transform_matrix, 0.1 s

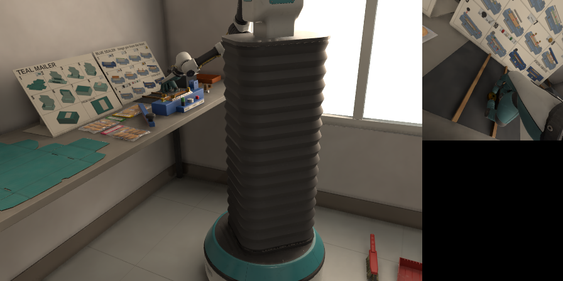R 308 -581 783, 0 0 -100, 70 -72 0, 8, tips 18 30 106, 18 62 108, 6 44 66, -10 40 59, -21 40 53. Base. Camera 532 1258 1277, -22 -90 -38, -97 25 -5
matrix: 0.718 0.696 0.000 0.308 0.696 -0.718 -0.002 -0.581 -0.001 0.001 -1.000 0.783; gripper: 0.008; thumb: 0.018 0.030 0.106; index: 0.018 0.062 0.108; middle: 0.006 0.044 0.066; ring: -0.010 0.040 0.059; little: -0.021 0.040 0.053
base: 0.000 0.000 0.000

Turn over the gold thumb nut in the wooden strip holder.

matrix: 0.718 0.696 0.000 0.308 0.696 -0.718 -0.002 -0.581 -0.001 0.001 -1.000 0.785; gripper: 0.000; thumb: 0.017 0.031 0.105; index: 0.018 0.057 0.107; middle: 0.006 0.045 0.065; ring: -0.011 0.042 0.057; little: -0.021 0.041 0.052
